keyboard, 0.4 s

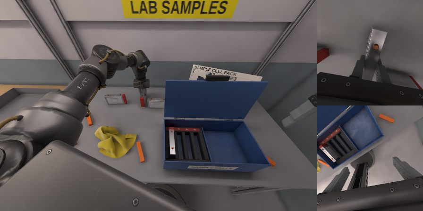R 366 210 120, 0 100 0, 93 0 -37, 110. L -121 542 632, 0 100 0, 100 0 -2, 27. Base. Head 22 47. Camera 1417, 0 73 68, 100 0 0

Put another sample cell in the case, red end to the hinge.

L> a2 r69 s1 x15
